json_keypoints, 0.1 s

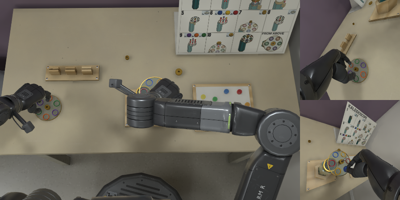R 428 19 199, 0 -1 -100, 91 -41 0, 0, tips 14 43 124, 16 54 125, 6 44 69, -10 41 62, -21 40 56. L 352 421 51, 0 1 -100, -94 33 0, 17, tips 15 -24 124, 15 -70 125, 7 -43 74, -10 -41 66, -22 -39 59. Base. Camera 139 -16 1091, 30 7 -95, 25 -97 1
{"right": {"points": [427.8, 20.1, 318.6, 418.6, 23.5, 198.6, 436.9, 15.2, 198.6], "thumb": [14.4, 43.2, 123.9], "index": [16.3, 54.2, 125.3], "middle": [6.3, 43.5, 69.1], "ring": [-9.6, 41.2, 61.7], "little": [-21.4, 40.1, 55.7]}, "left": {"points": [351.6, 419.2, 171.4, 334.0, 426.8, 51.5, 369.4, 414.5, 51.4], "thumb": [14.5, -24.2, 124.2], "index": [15.0, -70.0, 125.0], "middle": [6.6, -43.1, 74.2], "ring": [-10.2, -40.5, 66.0], "little": [-21.6, -38.7, 59.5]}, "base": [0.0, 0.0, 0.000]}

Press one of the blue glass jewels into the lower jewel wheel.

{"right": {"points": [431.6, 17.2, 333.7, 420.9, 20.8, 213.7, 442.3, 11.6, 213.8], "thumb": [15.4, 29.2, 123.9], "index": [15.3, 65.2, 125.3], "middle": [6.3, 42.6, 72.1], "ring": [-9.6, 40.2, 64.7], "little": [-21.4, 39.1, 58.7]}, "left": {"points": [352.2, 419.3, 171.5, 334.7, 426.8, 51.6, 369.9, 414.6, 51.4], "thumb": [14.7, -24.2, 124.3], "index": [14.9, -69.8, 125.0], "middle": [6.6, -43.2, 74.5], "ring": [-10.3, -40.3, 65.8], "little": [-21.2, -38.8, 59.0]}, "base": [0.1, 0.0, 0.000]}
